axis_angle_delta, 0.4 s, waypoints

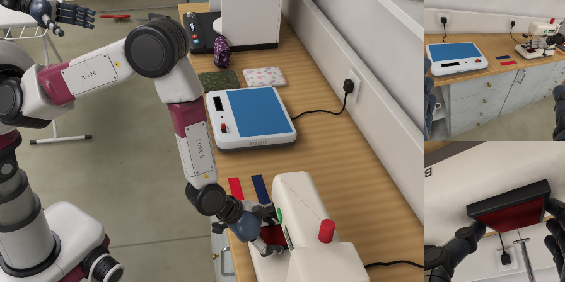R 279 -764 78, 45 -54 -71, 84 52 15, 66, tips 0 -19 148, 23 61 148, 0 65 147, -23 65 147. L 426 48 346, 22 -95 -24, -96 -25 14, 126, tips 0 76 145, 23 -74 147, 0 -74 147, -23 -74 147. Camera -337 -1046 920, 62 47 -63, 60 -80 -1

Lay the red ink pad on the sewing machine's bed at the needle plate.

right position: -0.6 0.8 0.7; rotation: 0.31 -0.94 -0.13 0.1; gripper: 7.8; thumb: 0.0 -0.8 -0.1; index: 0.0 0.7 0.0; middle: 0.0 0.7 0.0; ring: 0.0 0.7 0.0
left position: 0.0 0.0 0.0
